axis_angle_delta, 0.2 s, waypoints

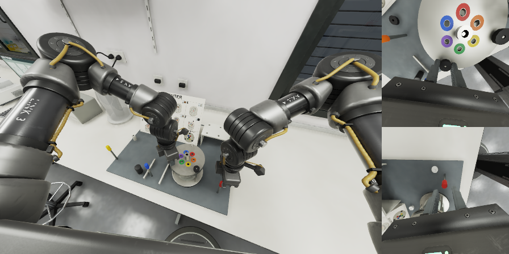R 345 -101 184, 0 0 -100, -100 -3 0, 32. L 413 128 172, 0 0 -100, -84 -54 0, 28. Base. Camera 130 9 687, 69 7 -72, 10 -99 0

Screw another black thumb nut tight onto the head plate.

right position: 0.0 0.0 0.0
left position: 0.0 -0.1 0.0; rotation: 0.00 0.00 -1.00 13.5; gripper: 0.0
base: 0.0 0.0 0.0
